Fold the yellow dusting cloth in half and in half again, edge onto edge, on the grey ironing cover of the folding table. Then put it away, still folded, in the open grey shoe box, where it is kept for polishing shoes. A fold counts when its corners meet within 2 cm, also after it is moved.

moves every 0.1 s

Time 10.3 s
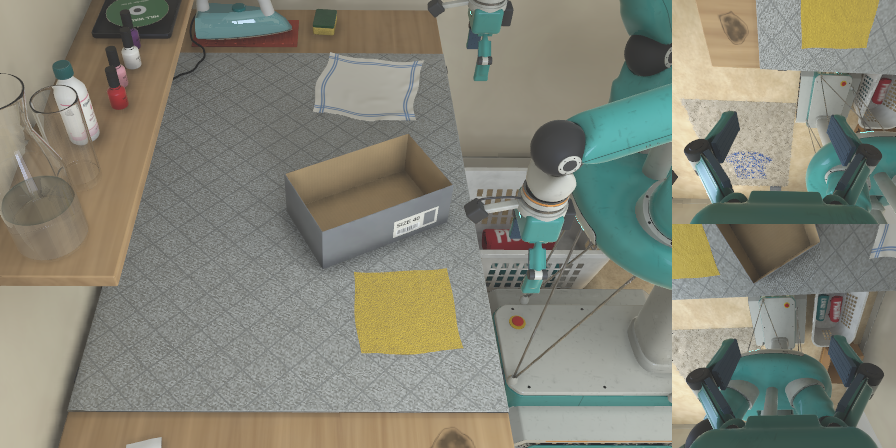C548 R567701534500600500501500600096e629640570 L569712418500600500501500600096e639643433

R501499500500500500488 L501499500
R497508500501503499500
R491522499502509498477
R486535498502516498500
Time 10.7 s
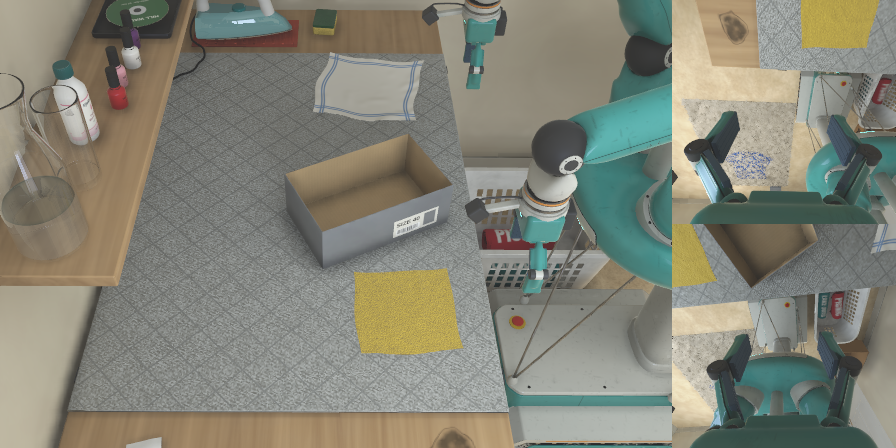C548 R564707534502600502510498599072e626642569 L569712418500600500501500600096e639643433

R484541498502521499484
R485541499501525500500
R487538499501526501480
R489534499500526502500
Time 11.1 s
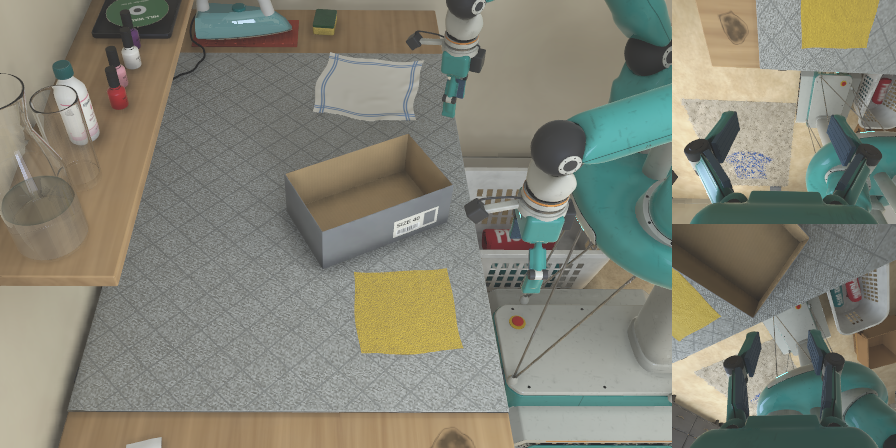C548 R558725533503600503545496589049e617647567 L569712418500600500501500600096e639643433

R491532499500526503486
R492530499499526504500
R493530499499525504500
R494530500499525503500
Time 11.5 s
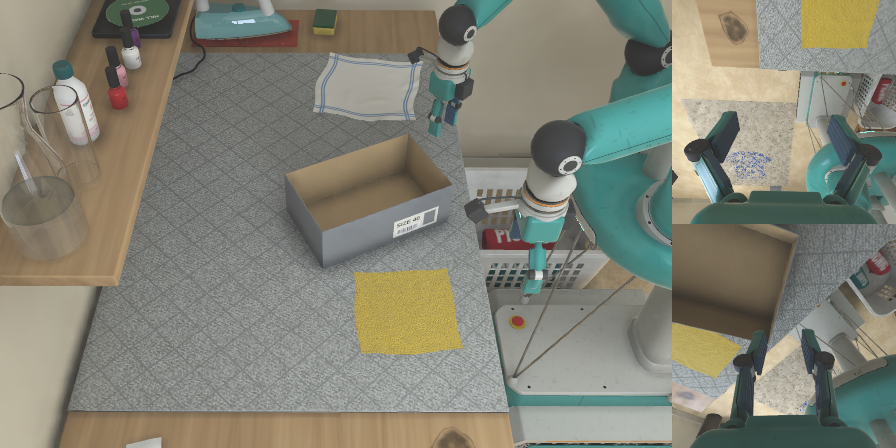C548 R554739533499600501575500567040e612651566 L569712418500600500501500600096e639643433

R495531500498526502500
R496531499498522501500
R497530500499515499500
R498521500500509498500
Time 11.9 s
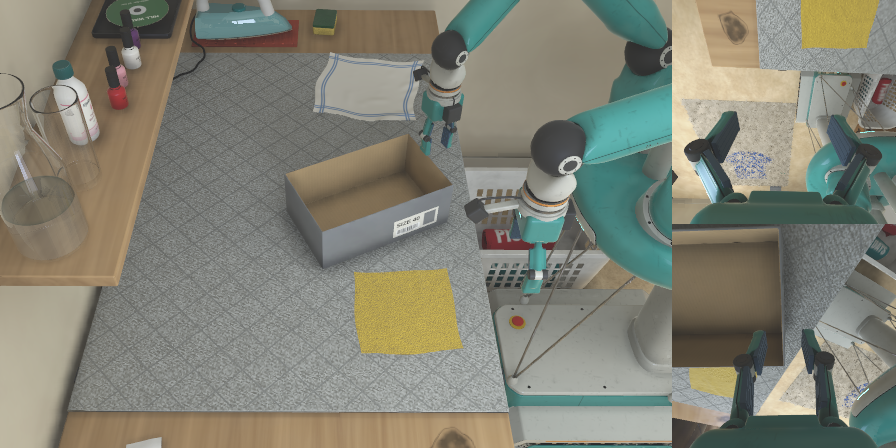C548 R553751533499600500589501545040e607656565 L569712418500600500501500600096e639643433

R499509500
hold
L501498500
R501498500
hold
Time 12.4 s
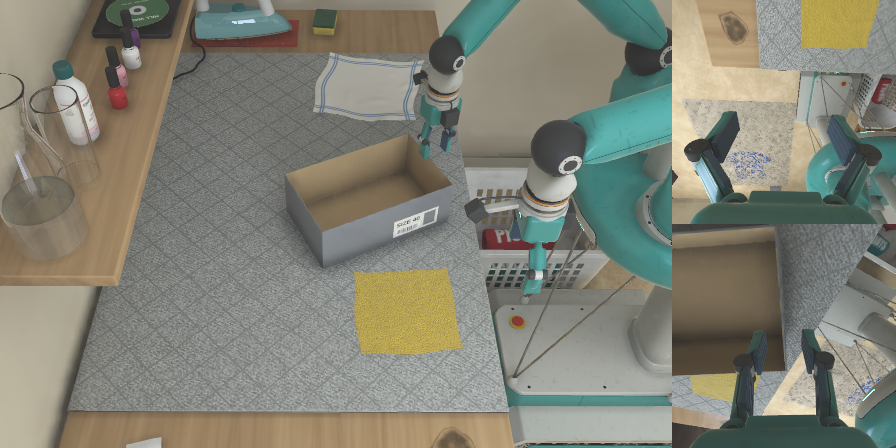C548 R552753533500600500591500542040e605658565 L569712418500600500501500600096e639643433

hold
R501497500
hold
hold
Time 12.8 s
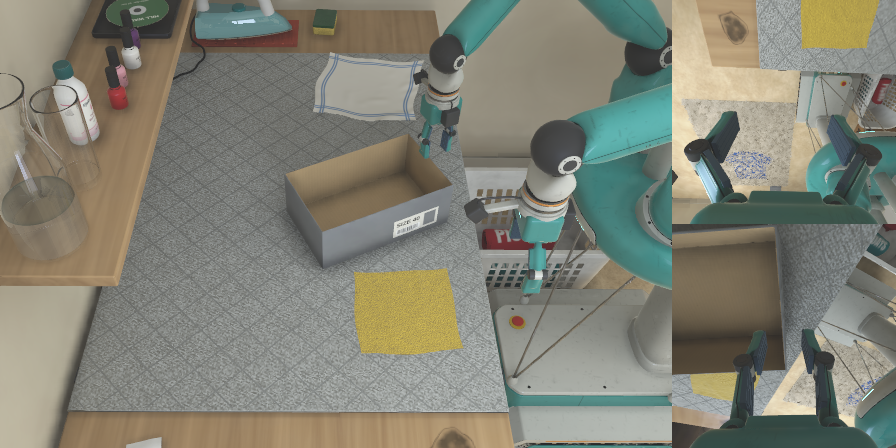C548 R552753533500600500591500542040e605658565 L569712418500600500501500600096e639643433

R501500500
R501509500
R501519500
R500525500
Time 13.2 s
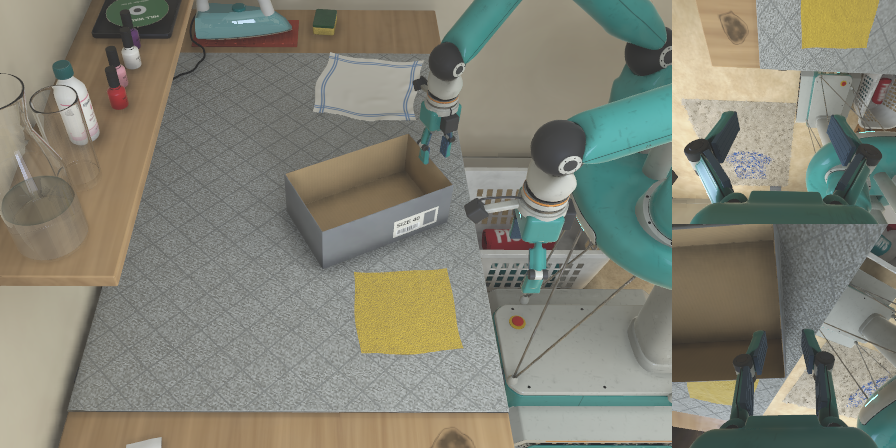C548 R552759533500600500591500542040e604660564 L569712418500600500501500600096e639643433

R500525500500500500486
R501521500
R501515500500500501460
R501508500
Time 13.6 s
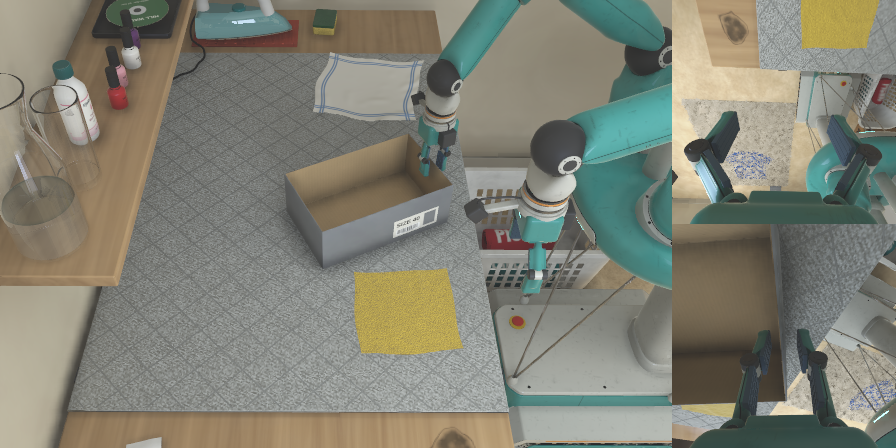C548 R552767533500600500591500542024e600664564 L569712418500600500501500600096e639643433

R500503500
hold
hold
R499499505
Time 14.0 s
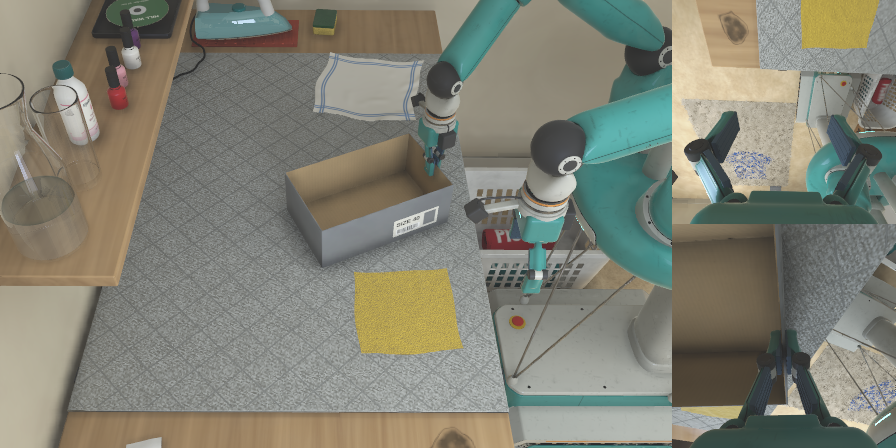C548 R552768533500600500591500542002e600665563 L569712418500600500501500600096e639643433

R496499511
R492498518
R489498523
R487498525
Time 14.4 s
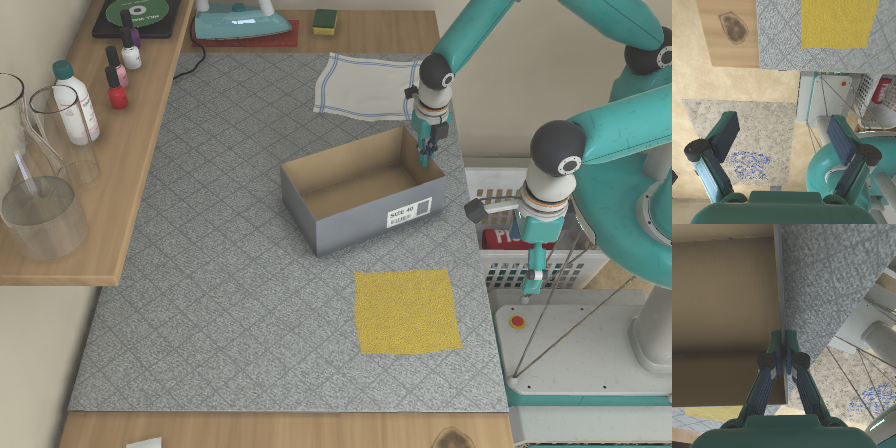C548 R549768540500600500591500542002e599665568 L569712418500600500501500600096e639643433

R488499525
R491499520
R495499514
R497499507
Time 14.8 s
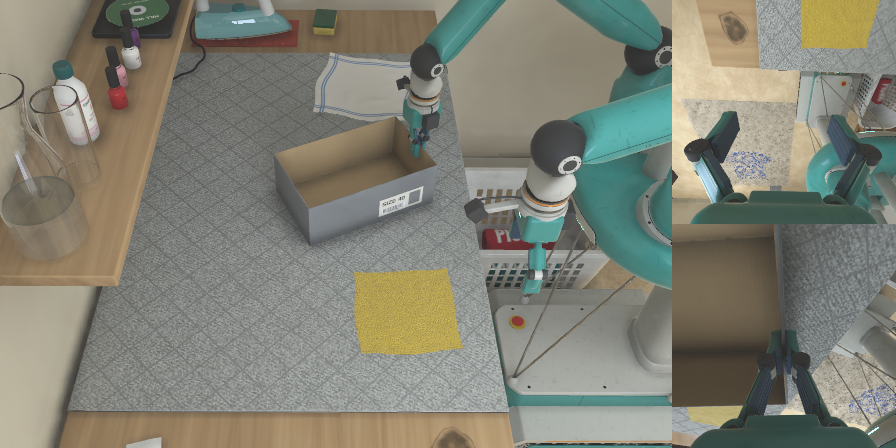C548 R545768549500600500591500542002e599667572 L569712418500600500501500600096e639643433

hold
hold
hold
R501498499500500500528 L495510503501504499500
R501497499 L488521507501509497500
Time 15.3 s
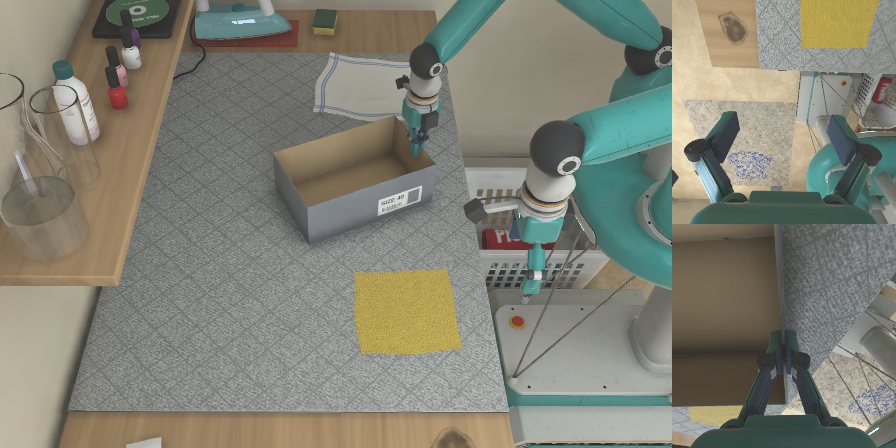C548 R545768549500600500591500542003e598667572 L568713418501600501503499600096e637643433

R500492500 L482530510502514496500
R500485500 L480533511503517497486
R501477500 L481534511503518498500
R501471497 L482531510502519500475
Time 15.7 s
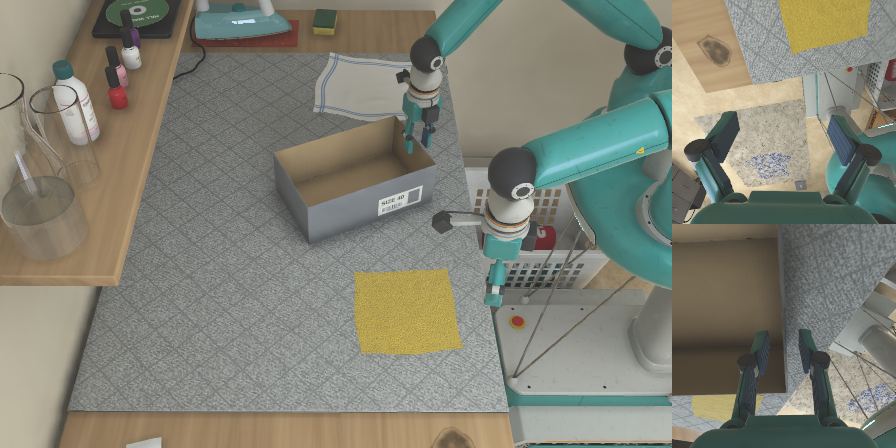C548 R545762549500600500591500542034e601664573 L560727423507600503526495596096e625650432

R498471485498499502500 L482528510502519501500
R496474470496499503500 L483527510502519501464
R495482457494500503500 L484526510503519501500
R494489450492502502500 L484524509503520502460
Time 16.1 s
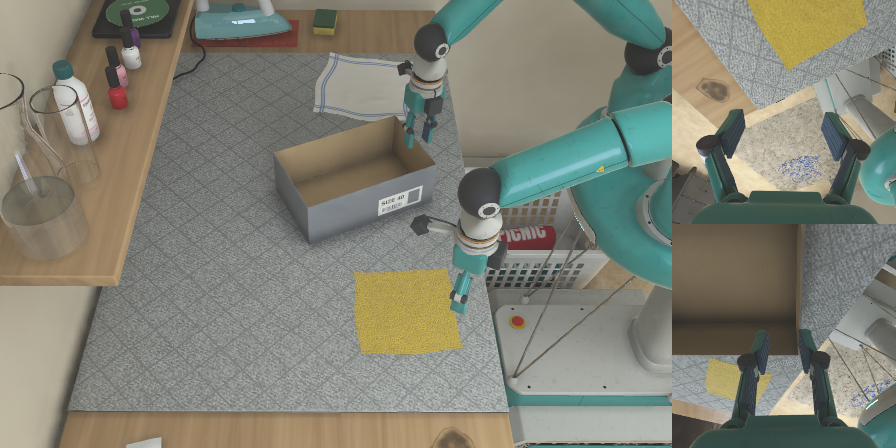C548 R543752538496600495590506542034e603660568 L553740427507600505552492585080e616656433

R494494448491503501500 L485523508502519503469
R493496448491504500500 L486522508502519503471
R494499448490504499500 L487521508502519503500
R493502448489505499500 L487521508502519504496
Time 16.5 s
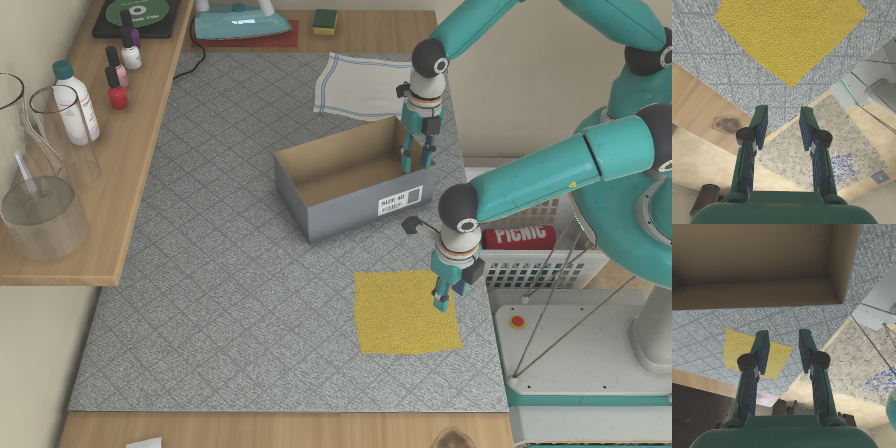C548 R540751515495598482592511536034e600665558 L547750431505600507574492566037e609663433

R493505448489506498500 L487521508501519504500
R493507449489507497500 L487521507501519504500
R493511450488507496500 L488522507501519504500
R493516451488508496500 L489522507502519504500
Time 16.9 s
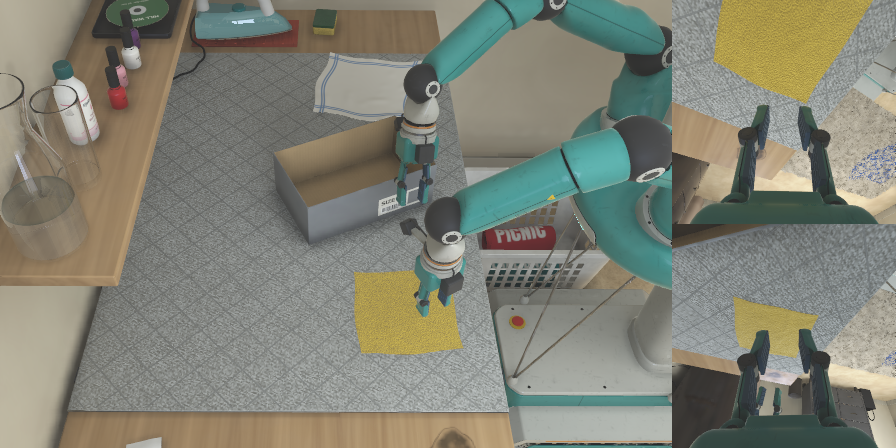C548 R536754494497594467596512526034e596674548 L541760434502600508590495543034e604668434

R494522454488509495500 L489523507501519504500
R494528458488510493500 L489524506501519504500
R495536467490510492500 L489528506501519503500
R496542476492509493500 L490530506501518503500
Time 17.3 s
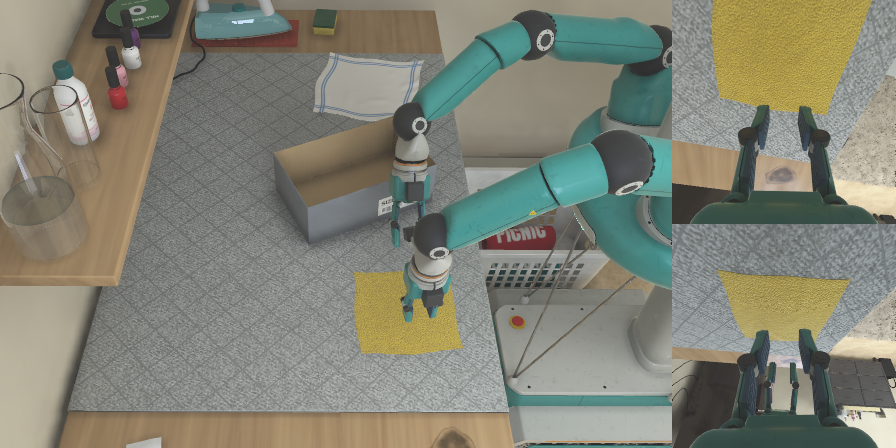C548 R534766476500588453599505511034e591691539 L536771437500600509599499515034e599676435

R497541486495507495500 L493529505501512502500
R499534494497504497500 L497524503501505500500
R500519498 L499513501
L500503500
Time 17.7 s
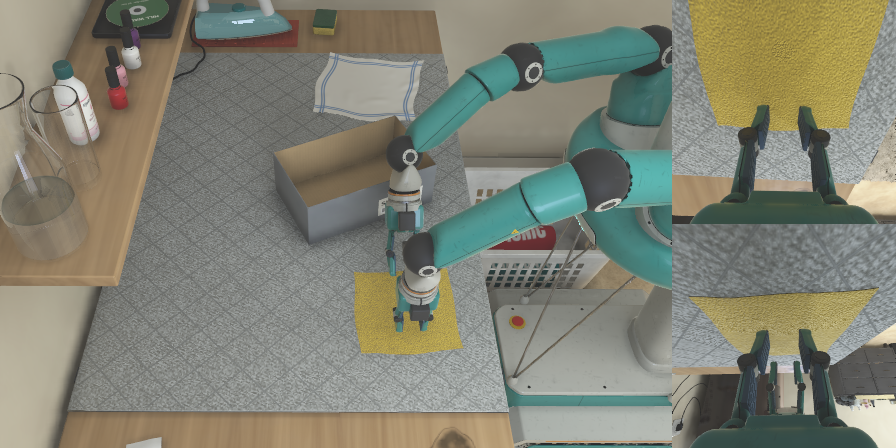C548 R533781472502586449600500504034e589704536 L534781438500599511600499504034e595684435

hold
hold
hold
hold
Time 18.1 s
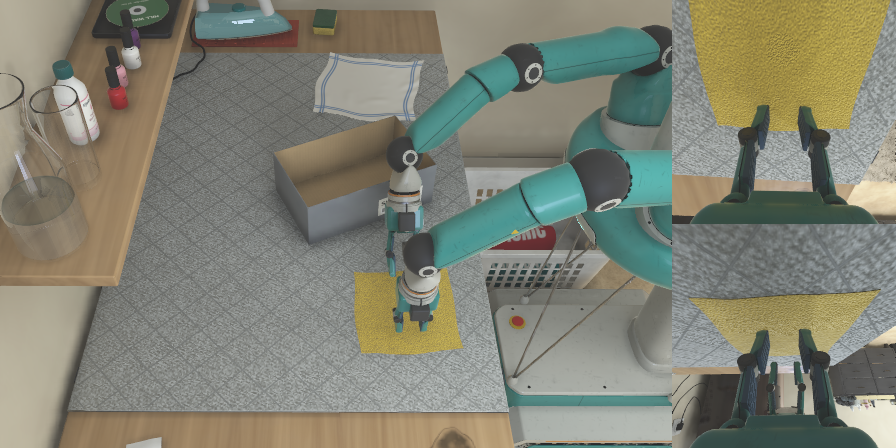C548 R533781472502586449600500504034e589704536 L534781438500599511600500504034e595684435

L501498500
L501497500
L501497500
hold
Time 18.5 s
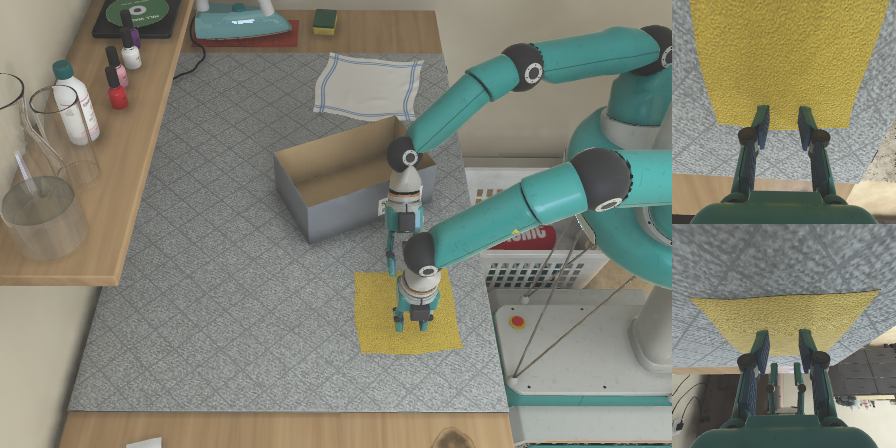C548 R533781472502586449600500504034e589704536 L534781438500599511600500504034e595684435

hold
R501507500 L502508500
R501516500 L502517500
R501518500 L502519500
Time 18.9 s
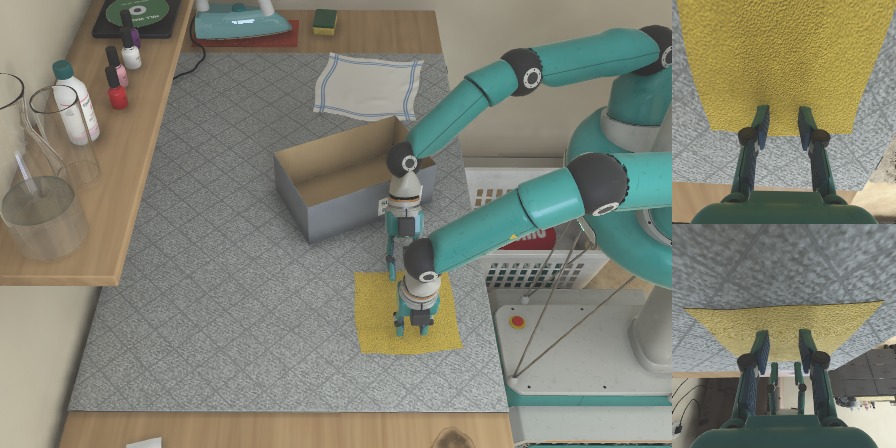C548 R533785472502586449600500504034e589707536 L534786438500599511600499504034e594686435

R500513499500500500489 L500513499500500501489
R500507500 L501506500
R501502500500500500477 L501502500500500500478
R501503500 L500502500
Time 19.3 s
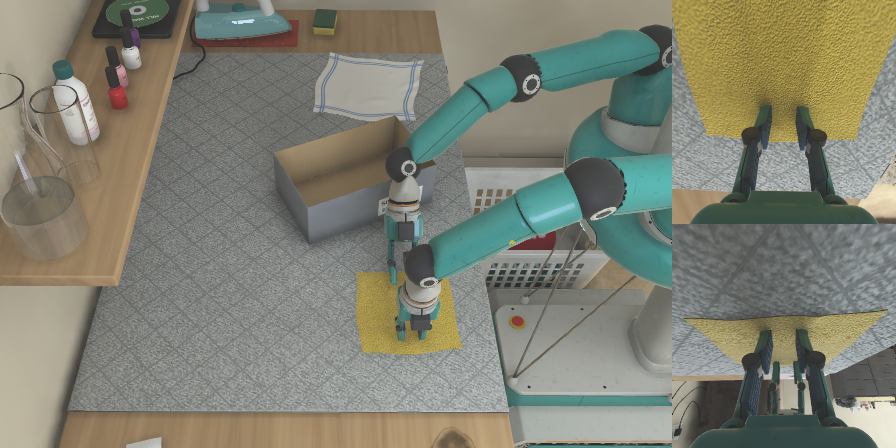C548 R533787472502586448600500504021e589710535 L535788438500599511600500504023e593688435

R500504500500500500490 L499502500500500500490
R500503500500500500492 L500502501500500500491
R500503500501500500494 L500501500500500500494
R501503500501499500492 L501501500500500500491
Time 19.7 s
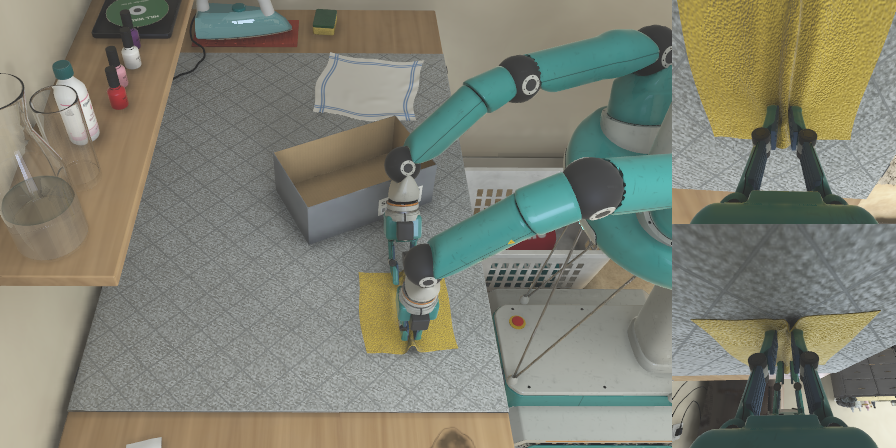C548 R533787472502586448600500504015e589710535 L534788438499599510600500505007e593688435

R501503500501499500492 L500501500500500500494
R501503500500500500494
hold
hold
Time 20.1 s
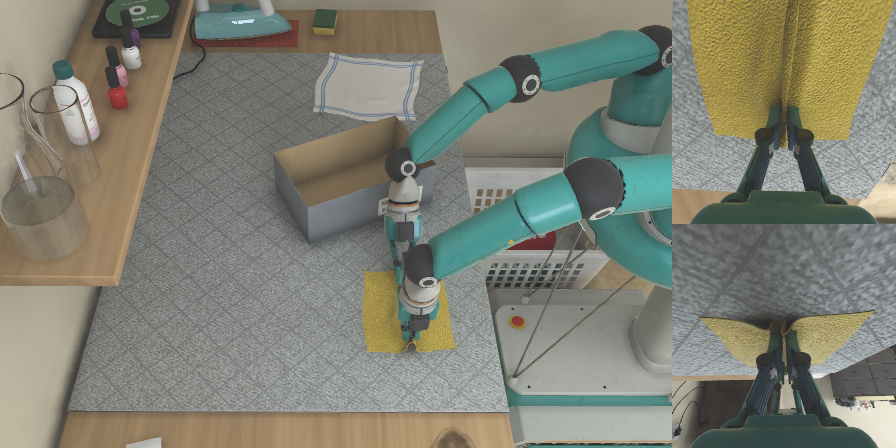C548 R533787472502585448600500505003e589711535 L534788438499599510600500505007e593688435

hold
R500496500 L500495500
R500489500 L500487500
R499478500 L499477500
R498470501500500501500 L498469500500500501500
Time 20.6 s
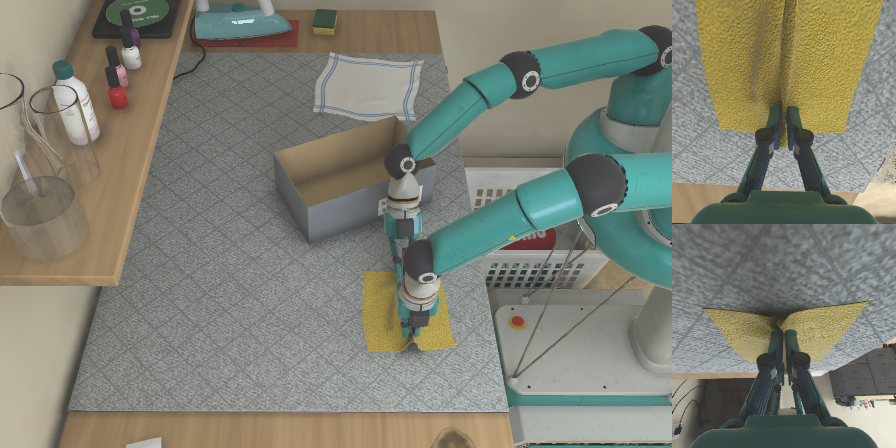C548 R532784472503586448600500505003e589707535 L534784438500599510600500505007e594685435

R493465501500500504500 L494466500500500504500
R489465500500500507500 L489465500499500507500
R484467500499500510500 L484467500499500510500
R481472501499500513500 L481472501499500512500
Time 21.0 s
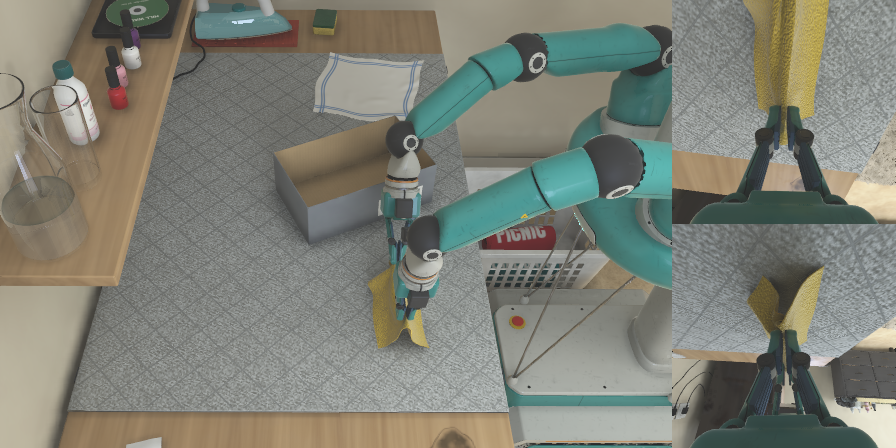C548 R528770472495585448599509505003e590698537 L529770439490599510599509505007e598677436

R483481503499500514500 L484481502500500514500
R489489503500500514500 L489489502500500515500
R499497503500500515500 L500497502500500515500
R509502502500500516500 L510503502500500515500
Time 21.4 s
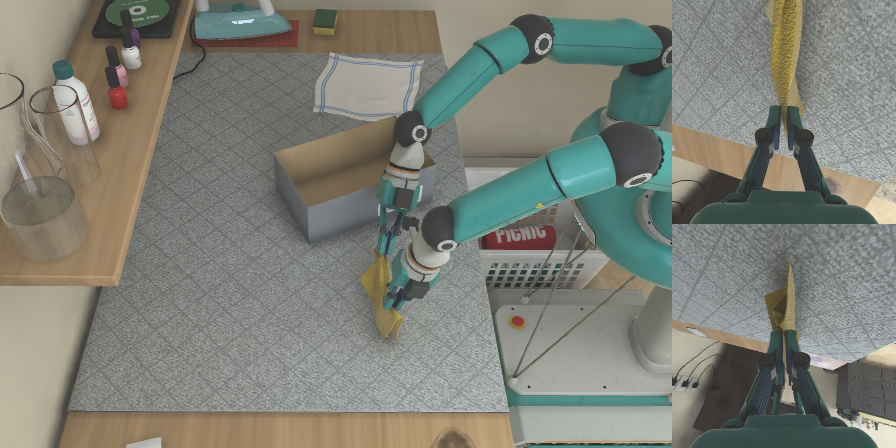C548 R523765473477582447595530505003e592689540 L525765440470595510595530504007e603670435

R519507502501501516500 L519507502500501516500
R525508502501501516500 L524508501501501516500
R527510502502501515500 L527509502501501515500
R527512503502502514500 L528511502501501515500
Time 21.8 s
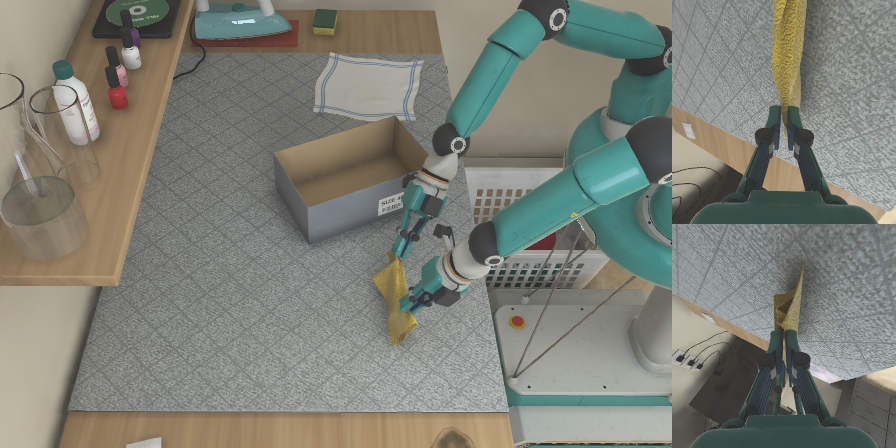C548 R532769473459575449586550505003e596678541 L534769440450586511586550504007e610664430

R528515503500501514500 L528514502499500515500
R529518503499500515500 L529517501498498515500
R528520502497499513500 L528520502497498513500
R526521502497499511500 L525521502497498511500
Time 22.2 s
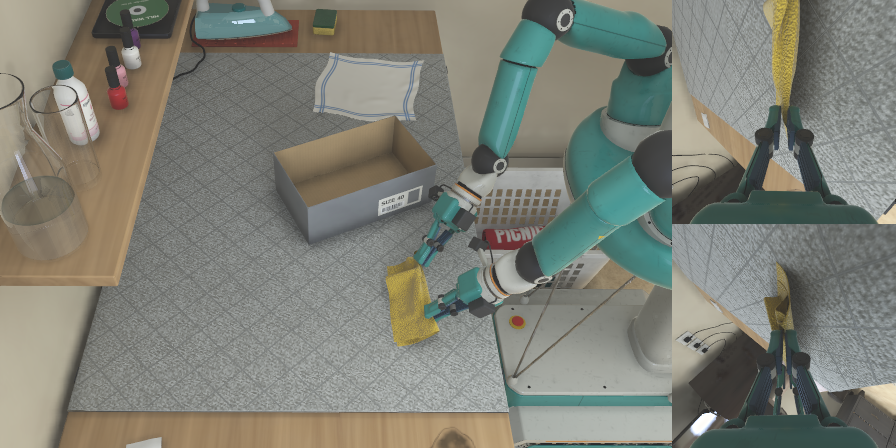C548 R544776474444565448574567504003e597678538 L546777441433574509574567503007e611668424

R521520502498499508500 L521520501498498508500
R517519502499499505500 L518518501499499505500
R513515501499499503500 L513514501
R509511501499500501515 L509510500500500501511
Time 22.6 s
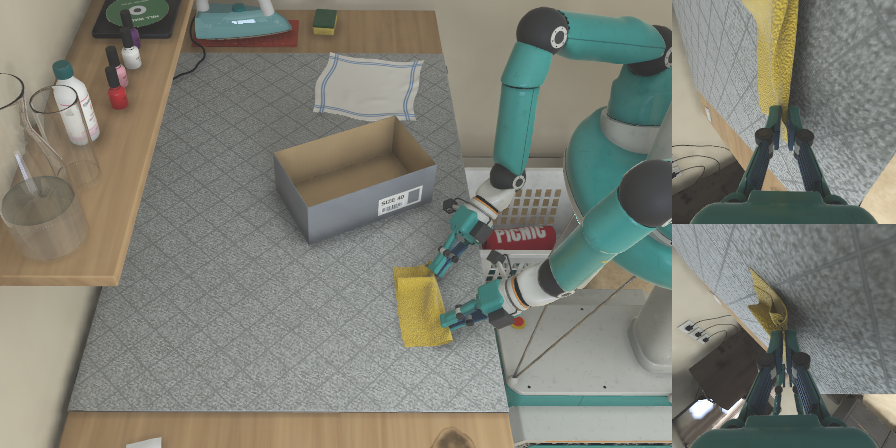C548 R552785474440559446568573503003e595685535 L554785441427568507569573503007e608676420

R505505501 L505504500
R503500501 L503500500
hold
L501498500
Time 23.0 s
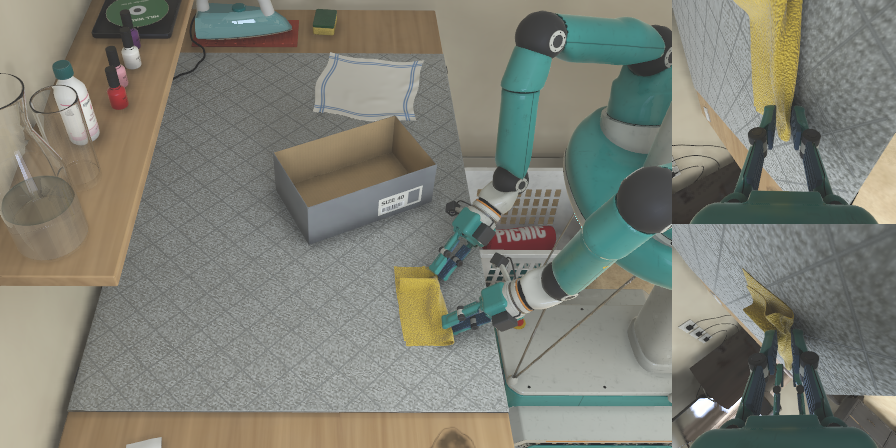C548 R553786475439558446568573503017e595686534 L555786441427568507568573503018e608678419

hold
R501499500
hold
hold
R508489509501500499500 L507488504502499499500
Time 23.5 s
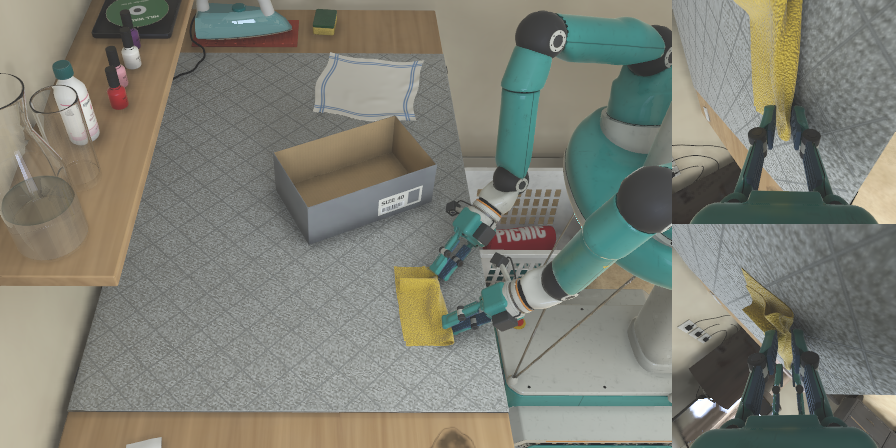C548 R553786475440558446568573503017e595686534 L555786441427568507568573503018e608677419

R514477519502499498500 L513478508505498497500
R514463532503498495500 L511475514512495494500
R511457543504498492522 L503480517519491491500
R502456550506497490500 L496486518521488488500
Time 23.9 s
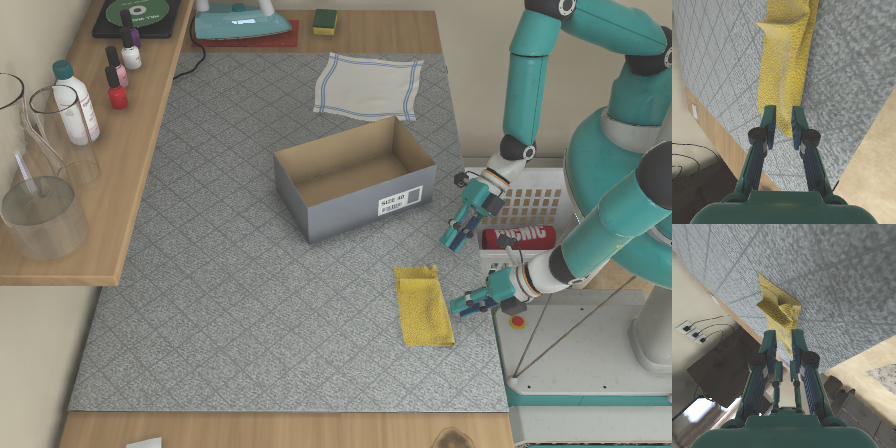C548 R559773487445565447573568507019e599669546 L559778446432572513573565520018e613667422

R495458555509497489500 L493489519520488486510
R489462558512496488500 L492491520518487485500
R486466558513496488500 L491492519516486484500
R484472557514496489500 L491494518514485484500
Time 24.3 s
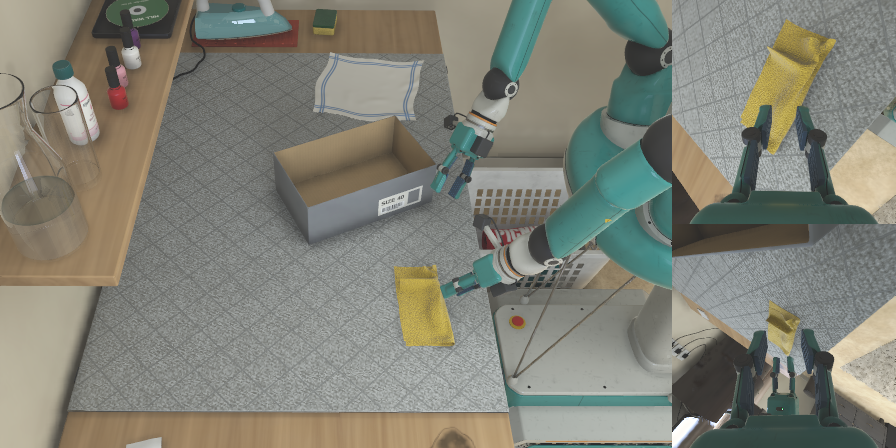C548 R556757511460580455582553520040e610654568 L555774454446581521578539549028e614661428

R483476556515497490500 L491495517511485485500
R484481553516498490500 L492497515509486486500
R486486546516498490500 L492497515508487487500
R488490541515498490500 L493498514506488488500
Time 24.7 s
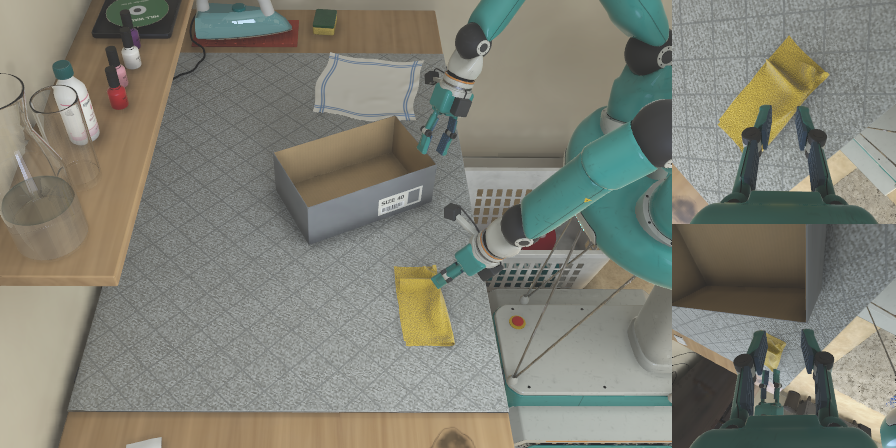C548 R550750532474593472588535533040e614651576 L552773461459588523571515569028e611660434

R488496539516499488500 L492499515504486487500
R489501539517499486500 L491500517502482485500
R491507531516498486500 L490501518500479483500
R494511518513498489500 L490501518499477484500
